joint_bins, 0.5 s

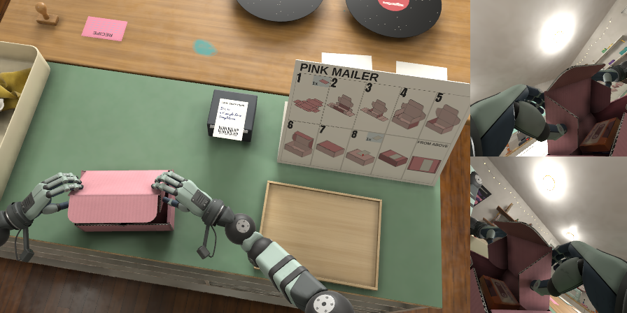R joints 94 55 50 102 -44 -16 -79, 536 -95 129, 32 83 -46, 39 33 86, 41, tips 13 13 105, 18 66 105, 3 65 105, -11 66 102. L joints 110 41 17 103 -70 -3 -73, 531 102 130, 37 -81 -45, -41 30 -86, 41, tips 13 -12 104, 18 -66 105, 4 -65 106, -11 -66 102. Torso joints 620. Base. Camera 224 -263 1100, 38 0 -92, 1 -100 1

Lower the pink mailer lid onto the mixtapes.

124 130 122 129 121 121 109 125 128 128 127 128 128 128 128 128 128 128 128 128 117 136 135 127 129 114 106 120 128 127 128 128 130 128 128 128 128 128 128 128 128 128 128 128
